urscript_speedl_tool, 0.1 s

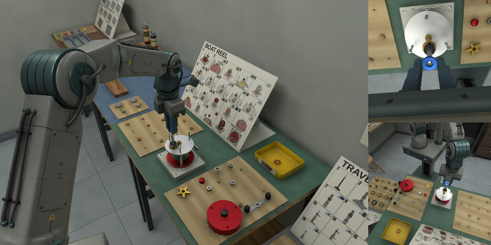R -71 565 715, -1 100 -1, 52 0 -86, 23. Camera 731, -3 61 79, 100 5 0

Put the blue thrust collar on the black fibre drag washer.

speedl(in_tool([0.004, -0.002, 0.030, 0.00, 0.00, 0.00]), a=5)
rq_move(225)
